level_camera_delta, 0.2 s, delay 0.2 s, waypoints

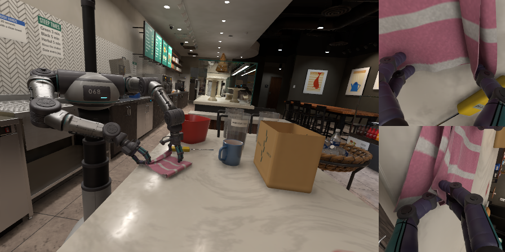R -135 288 605, 82 56 -13, 55 -83 -9, 0, tips 0 -4 96, 8 2 98, -8 2 99. L -37 290 685, 6 99 15, -61 -8 79, 63, tips 0 38 95, 8 -40 96, -8 -33 97. Camera 1176, 2 22 97, 100 -8 0

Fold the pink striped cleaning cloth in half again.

R498500498500500500500t500517489i500485492m500483490 L503500499500501500513t500510498i500494500m500495500
